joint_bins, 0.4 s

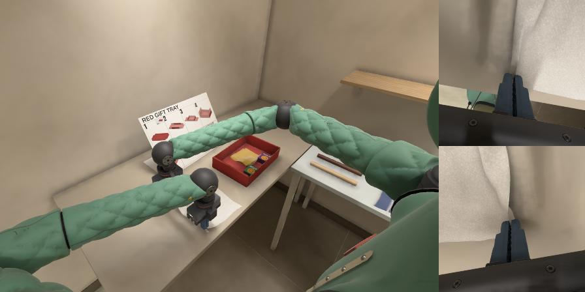R joints 84 18 -96 97 83 -83 -110, 726 115 37, 0 0 -100, -18 98 0, 2. L joints 85 41 -101 131 -103 82 101, 532 79 36, 0 0 -100, 17 -99 0, 2. Torso joints 624. Base. Camera 150 326 701, 64 -50 -58, -60 -80 3

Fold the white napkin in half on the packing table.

124 126 126 124 124 131 128 3 123 129 125 126 121 125 126 6 128 128 128 128
